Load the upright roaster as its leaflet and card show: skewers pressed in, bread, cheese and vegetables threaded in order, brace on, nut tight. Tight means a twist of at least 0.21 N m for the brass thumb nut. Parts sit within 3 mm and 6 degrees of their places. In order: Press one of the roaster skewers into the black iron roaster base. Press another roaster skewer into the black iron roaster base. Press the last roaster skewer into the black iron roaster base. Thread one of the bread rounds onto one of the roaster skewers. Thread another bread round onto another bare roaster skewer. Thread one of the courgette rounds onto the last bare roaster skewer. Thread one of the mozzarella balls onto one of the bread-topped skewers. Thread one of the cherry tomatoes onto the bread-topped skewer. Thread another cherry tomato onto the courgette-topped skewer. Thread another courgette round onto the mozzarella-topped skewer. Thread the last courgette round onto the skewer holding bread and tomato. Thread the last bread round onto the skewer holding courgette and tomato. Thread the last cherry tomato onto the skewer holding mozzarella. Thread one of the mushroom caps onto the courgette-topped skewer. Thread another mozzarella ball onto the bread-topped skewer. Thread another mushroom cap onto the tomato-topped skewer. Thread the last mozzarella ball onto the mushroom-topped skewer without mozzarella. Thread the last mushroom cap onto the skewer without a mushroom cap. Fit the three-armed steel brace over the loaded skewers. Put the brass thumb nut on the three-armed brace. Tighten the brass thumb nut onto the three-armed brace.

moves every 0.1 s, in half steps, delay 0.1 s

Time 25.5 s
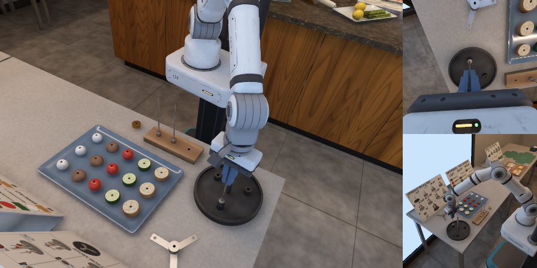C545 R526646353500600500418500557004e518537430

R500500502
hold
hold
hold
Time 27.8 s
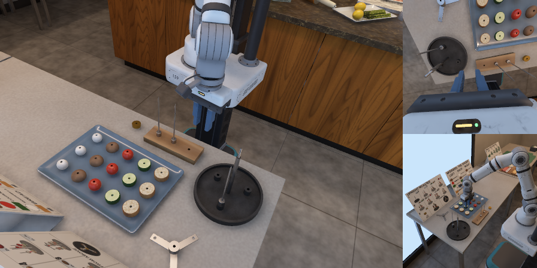C545 R505626385501600500418501557026e508514464

R451498583
R447500582
R450514578
R455532569
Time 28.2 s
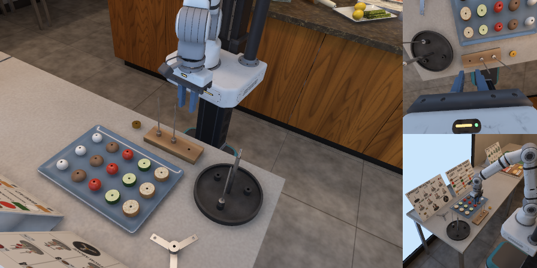C545 R494626402501600500418501557026e505510476

R468554546
R483570522
R495570507
R498560504
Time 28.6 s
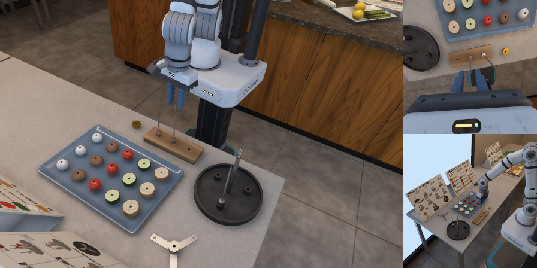C545 R489636410501600500418501557026e503511474

R500540502
R502526502
R502512500
R500504500
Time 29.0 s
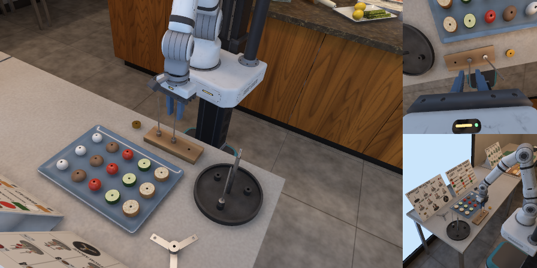C545 R489646411500600500418500557026e501513466

hold
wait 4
R500498498
hold
hold
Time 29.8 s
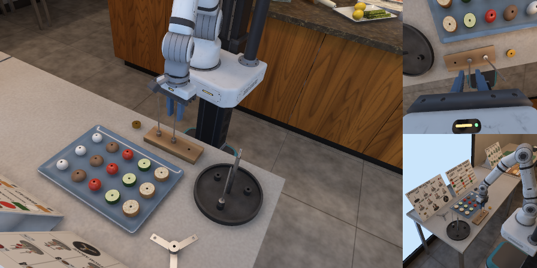C545 R488646411500600500418500557026e501513466

hold
R500500500500500500474
hold
hold
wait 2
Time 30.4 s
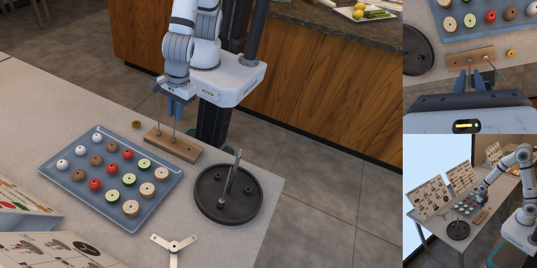C545 R488646411500600500418500557010e501513466

hold
hold
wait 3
R498492500
R498484498
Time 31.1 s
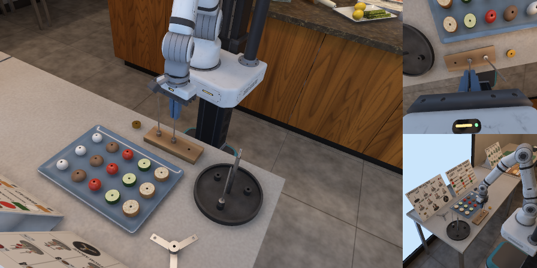C545 R488646411500600500418500557003e501513466

R500468498
R502458496
R514450488
R529452476
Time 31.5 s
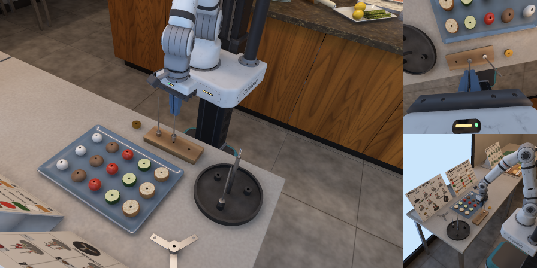C545 R489639410500600500418500557003e503511472

R549468460
R563486450
R569498446
R571502447
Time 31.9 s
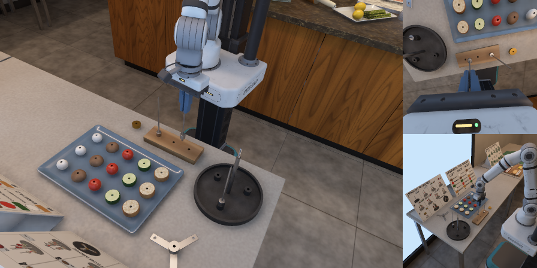C545 R498633403500600500418500557003e506511470

R572502445
R572502441
R572500443
R573500447
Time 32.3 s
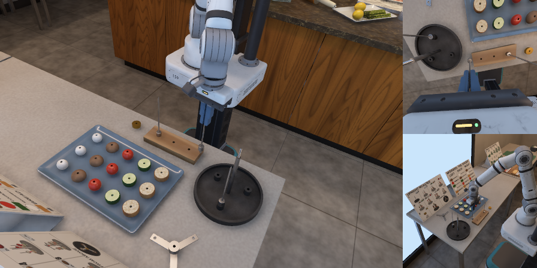C545 R514633390500600500418500557003e512516460

R573500449
R573500447
R574500445
R573500447
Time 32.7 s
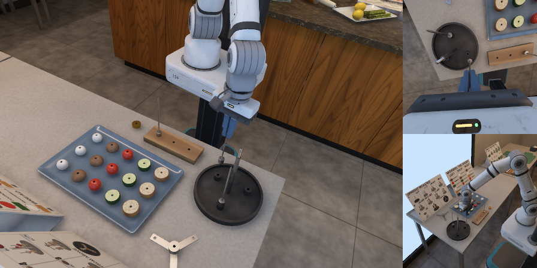C545 R530633379500600500418500557003e519520451

R569500450
R560500455
R545506463
R534514472
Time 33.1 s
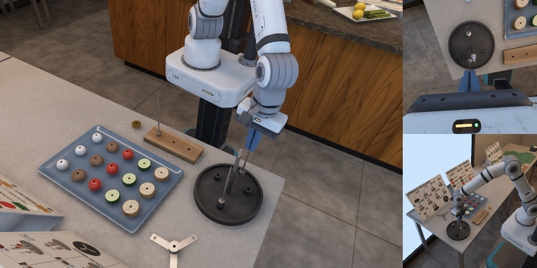C545 R543634369500600500418500557003e525526444

R520518482
R511516489
R505510495
hold
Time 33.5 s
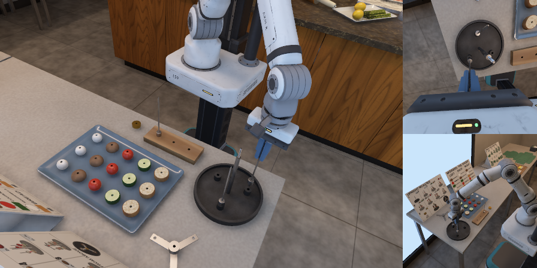C545 R547637366500600500418500557003e526528441

hold
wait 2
R502502500
R502506500
R502510500
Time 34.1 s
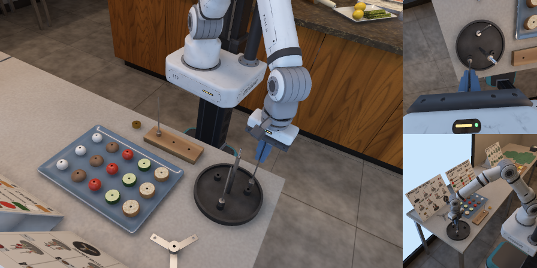C545 R547638366500600500418500557003e527529441

R500514500
R500516500
R500514500
R500512500
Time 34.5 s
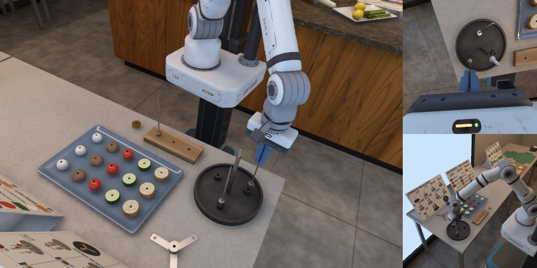C545 R547641366500600500418500557003e527530439

R500510500
R500506500
hold
hold
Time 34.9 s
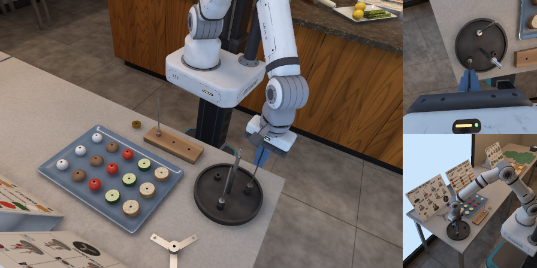C545 R547642366500600500418500557003e527531439

R500502500
R500504500
R500508500
R502510500
R502512502
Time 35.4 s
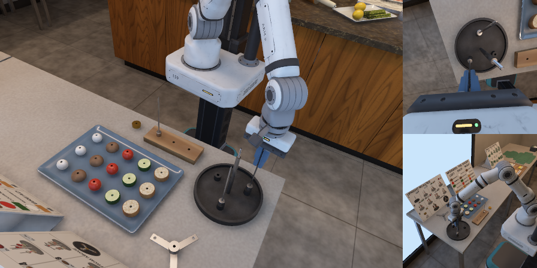C545 R547643366500600500418500557003e527531438

R502512502
R502516502
R504518501
hold
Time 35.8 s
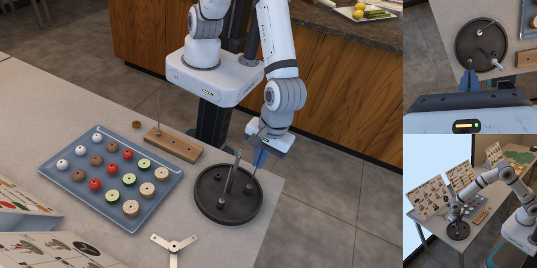C545 R547644366500600500418500557003e528531438

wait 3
R504516501
R502512500
R502508500
R502502500
R502498500
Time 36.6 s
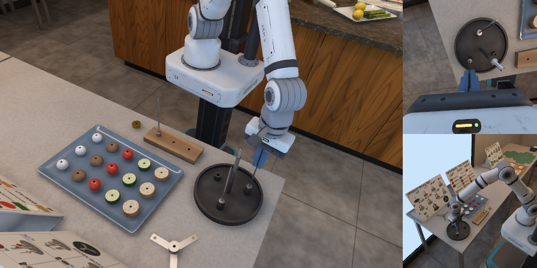C545 R547644366500600500418500557003e527531438

hold
R504496502
hold
hold
R502496500
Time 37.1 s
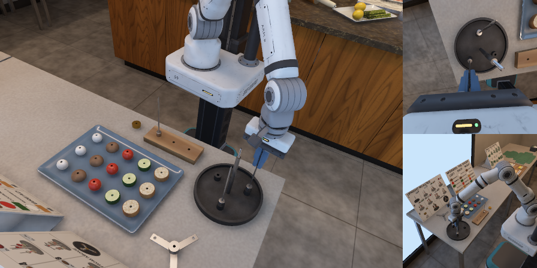C545 R547644366500600500418500557003e527531439

hold
hold
R500498502500500500523
R500500502
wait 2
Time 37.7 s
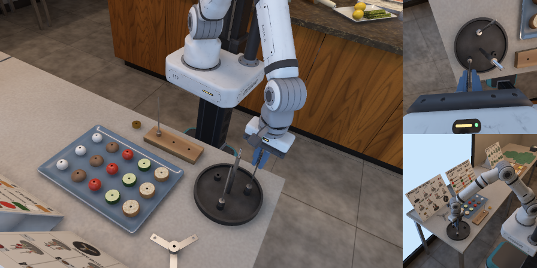C545 R547644366500600500418500557017e527531438

hold
hold
R502490500
R502478500
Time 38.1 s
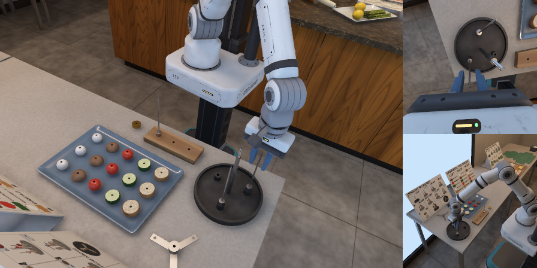C545 R547644366500600500418500557026e527531439

R502462500
R502450502
R495434505
R486426514
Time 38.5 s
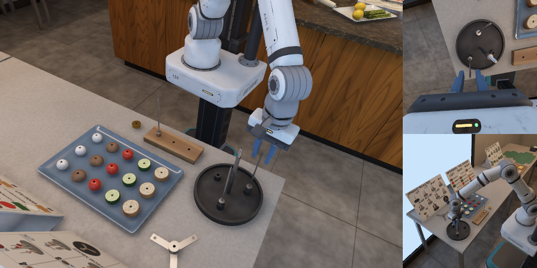C545 R548635366500600500418500557026e527528441

R458444531
R431472548
R416490558
R412494559
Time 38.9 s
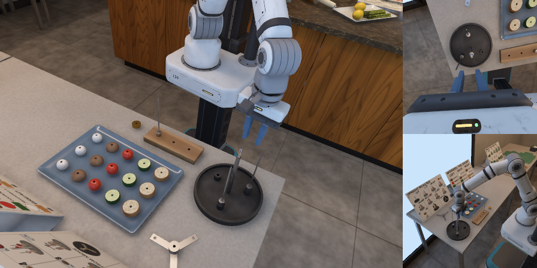C545 R535626375500600500418501557026e520520453

R412496559
R410498559
R410500559
R412500561502500500500
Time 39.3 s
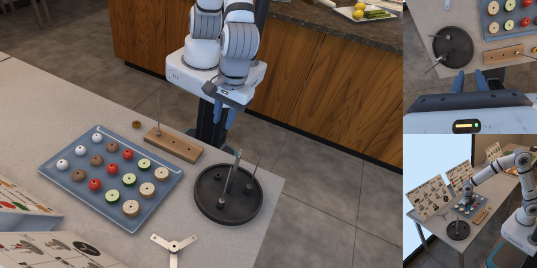C545 R516625387501600500418501557026e512514463

R414500560
R416500560
R418500560
R418500562
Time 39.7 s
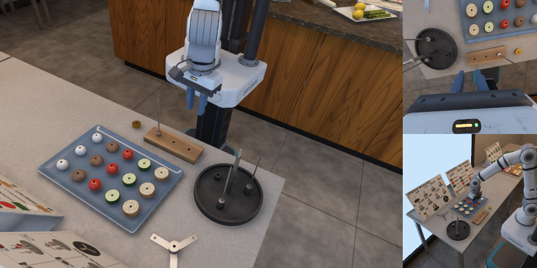C545 R499625399501600500418501557026e507511472

R415498564
R415500564
R418508560
R425522553
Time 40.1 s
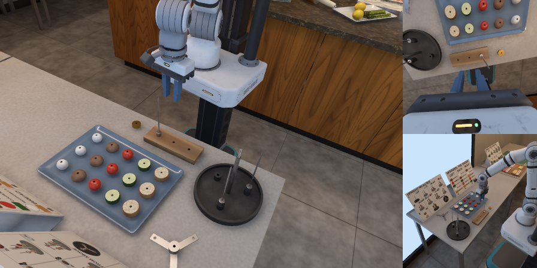C545 R484626410501600500418501557026e504509479

R447550534
R472572517
R491574505
R498562502
